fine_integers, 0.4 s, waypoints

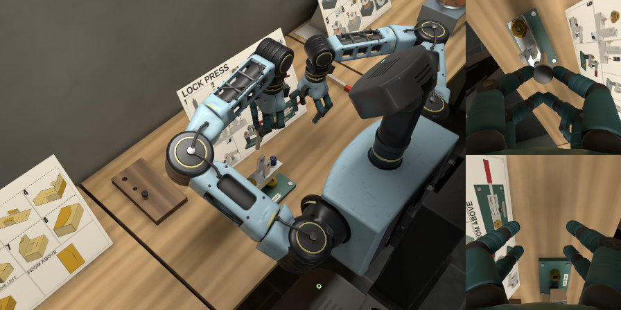R 382 -240 142, 0 0 -100, -100 0 0, 56, tips 19 -36 131, 19 36 131, -19 35 131, -19 -36 131. L 366 -10 268, 1 2 -100, 90 -44 0, 19, tips 19 18 130, 19 -18 131, -19 -5 126, -19 6 126. Base. Camera -129 648 1156, 43 -46 -78, -73 -68 0
38179,-23994,14230,22241,-22149,-24,5584,1857,-3620,13105,1857,3584,13125,-1857,3546,13091,-1857,-3560,13094,36630,-1023,26790,-26500,-16612,-378,1918,1889,1765,13030,1857,-1773,13099,-1857,-543,12631,-1857,567,12626,0,0,0

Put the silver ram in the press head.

38180,-24009,14255,22243,-22151,-11,5593,1857,-3560,13087,1857,3567,13113,-1857,3548,13083,-1857,-3589,13096,33227,-4224,24417,-27121,-15639,-245,454,1883,41,12359,1857,903,11812,-1857,686,11997,-1857,-667,11993,-4,-9,-1
